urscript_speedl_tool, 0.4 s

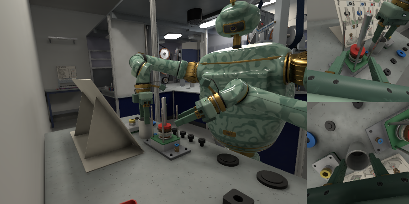R -47 196 672, 0 100 -2, 32 -2 -95, 57. L 83 168 550, -88 43 18, 20 0 98, 56. Base. Camera 1125, -1 18 98, 100 5 0

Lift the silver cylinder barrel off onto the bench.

speedl(in_tool([-0.001, 0.000, 0.001, -0.01, 0.00, 0.00]), a=5) # right
rq_move(94) # right
speedl(in_tool([0.000, 0.000, 0.000, 0.00, 0.00, 0.00]), a=5) # left
rq_move(126) # left
set_base([0.000, 0.000, 0.000])
